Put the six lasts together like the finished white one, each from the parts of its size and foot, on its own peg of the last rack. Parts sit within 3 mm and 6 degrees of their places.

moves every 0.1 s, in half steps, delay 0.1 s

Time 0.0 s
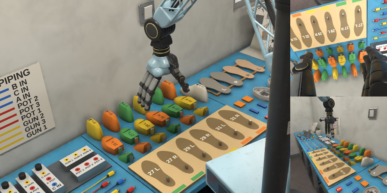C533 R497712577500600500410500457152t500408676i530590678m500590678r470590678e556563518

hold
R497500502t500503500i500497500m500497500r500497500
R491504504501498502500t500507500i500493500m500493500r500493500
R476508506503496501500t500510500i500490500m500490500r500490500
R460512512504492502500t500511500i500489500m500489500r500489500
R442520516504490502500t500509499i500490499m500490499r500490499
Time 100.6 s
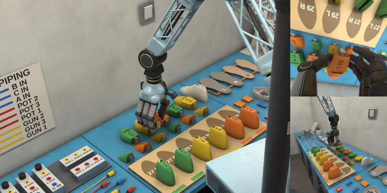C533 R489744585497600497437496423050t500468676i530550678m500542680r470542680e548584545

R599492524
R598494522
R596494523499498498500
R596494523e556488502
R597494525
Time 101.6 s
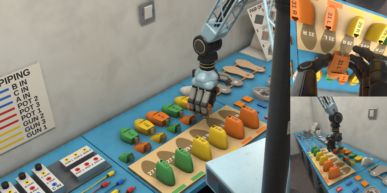C533 R541741596497600497437496422050t500468676i530550678m500542680r470542680e581578545

R569504493
R556504490
R544502491500500500500
R532502494
R518500495
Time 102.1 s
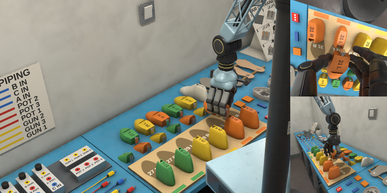C533 R557742594497600496437495422050t500468676i530550678m500542680r470542680e591576543

R508500497
hold
hold
hold
R499500503499500503500
R502500506499500506500
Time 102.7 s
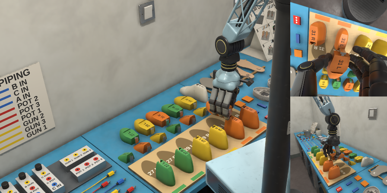C533 R559743594497600496437495422050t500469676i530550678m500542680r470542680e593576543

R503502508499502506500
R500502504499502506500
R498502501500500504500
hold
hold
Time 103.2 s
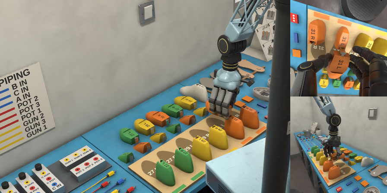C533 R558743595493600495437492423050t500469676i530550678m500542680r470542680e597578544

R500498500
hold
hold
R502500499
R501502497
R501504497
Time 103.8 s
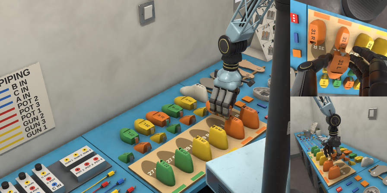C533 R559744595493600496437492423050t500469676i530550678m500542680r470542680e597578544

hold
R500502500
R500504500
R500504500
R500502500
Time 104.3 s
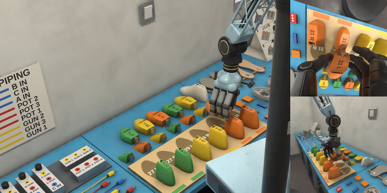C533 R559745595493600495437492423050t500469676i530550678m500542680r470542680e597578545

R500500500
hold
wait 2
R500502500
R500506500
R500510500
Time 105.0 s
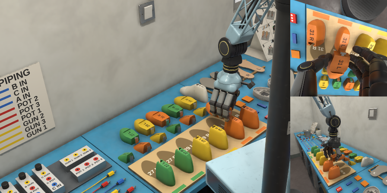C533 R559746595493600495437492423050t500469676i530550678m500542680r470542680e597579546

R500512500
R500514500
R500516500
R500514500
R500512500
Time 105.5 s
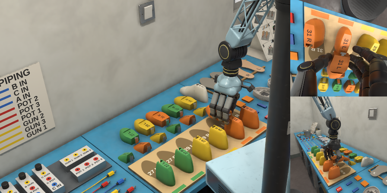C533 R559750595493600495437492423050t500469676i530550678m500542680r470542680e596581548

R500512500
R500512500
R500508500
hold
hold
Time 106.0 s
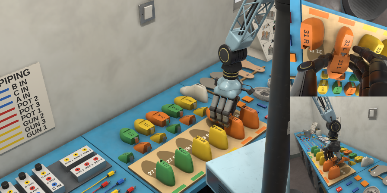C533 R559753595493600495437492423050t500469676i530550678m500542680r470542680e595583551

hold
R500506500
R501516497
R501520497
R502518499
R500518500
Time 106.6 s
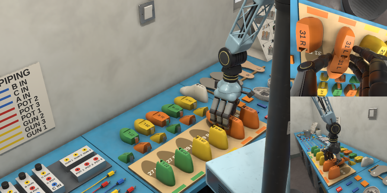C533 R559756595493600495437492423050t500469676i530550678m500542680r470542680e595585552

R500520500
R498520501
R498516501
R498512501
R500510500
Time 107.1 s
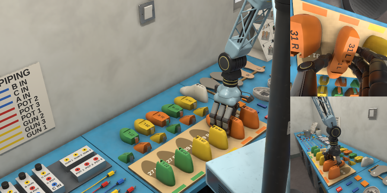C533 R559761595493600495437492423050t500469676i530550678m500542680r470542680e594589556

R500508500
R500508500
hold
hold
R500502500
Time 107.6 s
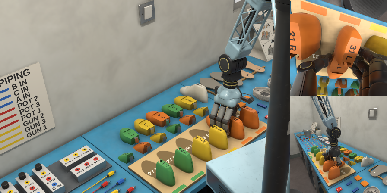C533 R559763595493600496437492423050t500469676i530550678m500542680r470542680e593590557

R500500500
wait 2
Rt500485500m500507500r500507500
Rm500511500r500511500
Rt500485500m500512500r500512500
Rt500487499m500506499r500507499
Rt500497500m500499499r500499499
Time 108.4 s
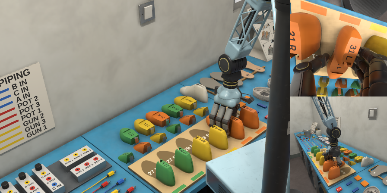C533 R559763595493600496437492423070t500458676i530550678m500551680r470551680e593590557

Rt500502500m500496499r500496499
Rr500496499
Rm500498499
hold
Rt500501500
